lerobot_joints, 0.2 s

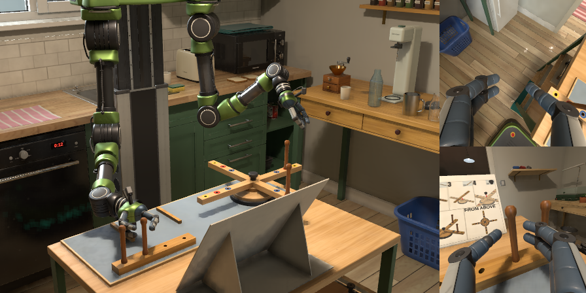R joints 27 13 65 99 -57 -15, 714 -397 104, 98 -19 1, -19 -98 0, 35, tips 0 -27 145, 12 25 146, -12 25 147. L joints 45 -2 132 44 -97 90, 448 462 202, 45 35 -82, 62 -79 0, 43, tips 0 31 146, 12 -30 146, -12 -30 147. Torso joints 677. Base. Camera 1964 -978 847, -78 53 -34, 56 83 0
{"right_j1.pos": 26.9, "right_j2.pos": 12.9, "right_j3.pos": 65.0, "right_j4.pos": 98.6, "right_j5.pos": -56.6, "right_j6.pos": -15.0, "right_grip.pos": 28, "right_thumb_x.pos": 0.0, "right_thumb_y.pos": -27.0, "right_thumb_z.pos": 145.1, "right_index_x.pos": 11.5, "right_index_y.pos": 25.3, "right_index_z.pos": 146.3, "right_middle_x.pos": -11.5, "right_middle_y.pos": 25.0, "right_middle_z.pos": 146.6, "left_j1.pos": 44.6, "left_j2.pos": -1.8, "left_j3.pos": 132.2, "left_j4.pos": 44.0, "left_j5.pos": -97.4, "left_j6.pos": 89.8, "left_grip.pos": 34, "left_thumb_x.pos": 0.0, "left_thumb_y.pos": 30.7, "left_thumb_z.pos": 145.6, "left_index_x.pos": 11.5, "left_index_y.pos": -29.8, "left_index_z.pos": 146.2, "left_middle_x.pos": -11.5, "left_middle_y.pos": -29.9, "left_middle_z.pos": 146.8, "t1.pos": 676.7, "forward.pos": 0.0, "left.pos": 0.0, "turn_left.pos": 0.0}

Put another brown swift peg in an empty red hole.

{"right_j1.pos": 26.4, "right_j2.pos": 15.2, "right_j3.pos": 61.7, "right_j4.pos": 99.3, "right_j5.pos": -56.3, "right_j6.pos": -16.2, "right_grip.pos": 25, "right_thumb_x.pos": 0.0, "right_thumb_y.pos": -24.9, "right_thumb_z.pos": 144.6, "right_index_x.pos": 11.5, "right_index_y.pos": 23.5, "right_index_z.pos": 145.8, "right_middle_x.pos": -11.5, "right_middle_y.pos": 23.6, "right_middle_z.pos": 146.1, "left_j1.pos": 44.7, "left_j2.pos": -1.9, "left_j3.pos": 132.2, "left_j4.pos": 44.1, "left_j5.pos": -97.5, "left_j6.pos": 89.7, "left_grip.pos": 35, "left_thumb_x.pos": 0.0, "left_thumb_y.pos": 30.9, "left_thumb_z.pos": 145.7, "left_index_x.pos": 11.5, "left_index_y.pos": -30.1, "left_index_z.pos": 146.3, "left_middle_x.pos": -11.5, "left_middle_y.pos": -30.2, "left_middle_z.pos": 146.9, "t1.pos": 676.7, "forward.pos": 0.0, "left.pos": 0.0, "turn_left.pos": 0.0}
